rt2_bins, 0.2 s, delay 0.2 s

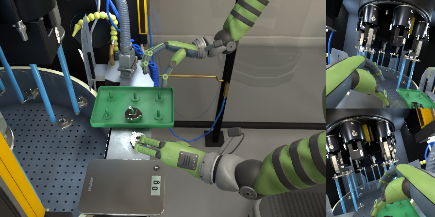R 761 -79 167, 58 64 -50, 81 -37 46, 54, tips 15 7 146, 23 75 144, 6 76 144. L 750 167 157, 45 -68 -57, -87 -22 -43, 44, tips 15 -12 147, 22 -70 143, 6 -73 143. Camera 726 642 752, 1 -71 -71, -100 -2 0

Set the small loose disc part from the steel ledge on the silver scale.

0 140 141 111 101 129 141 134 128 128 128 128 128 128 128 128 128 143 111 113 152 123 126 134 128 128 128 128 128 128 128 128 128
